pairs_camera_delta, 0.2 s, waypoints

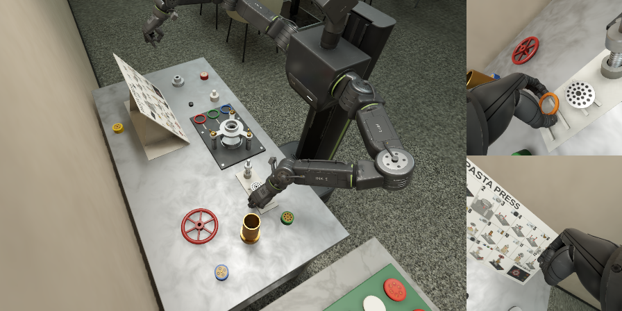R -325 -458 1098, 0 60 80, -92 31 -23, 0, tips 18 37 68, 14 41 105, 5 36 62, -8 34 56, -19 32 50. L 100 168 987, 12 48 87, 89 -44 12, 40, tips 13 -13 104, 20 -66 105, 5 -66 105, -8 -34 50, -17 -33 45. Base. Camera 916, 0 -60 -80

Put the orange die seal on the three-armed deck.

R: position x=+0 y=+0 z=+0 rotation rx=+0.0 ry=-0.1 rz=-0.1 thumb thumb_x=+0 thumb_y=+0 thumb_z=-1 index index_x=+0 index_y=+0 index_z=+0 middle middle_x=+1 middle_y=+0 middle_z=+0 ring ring_x=+0 ring_y=+0 ring_z=+0 little little_x=+0 little_y=+0 little_z=+0 | L: position x=-1 y=-4 z=-10 grip=-15 thumb thumb_x=+1 thumb_y=-7 thumb_z=-1 index index_x=-1 index_y=+5 index_z=-1 middle middle_x=+0 middle_y=+3 middle_z=-1 ring ring_x=+0 ring_y=+0 ring_z=+0 little little_x=+0 little_y=+0 little_z=+1 | base forward=+0 left=+0 turn_left=+0.0
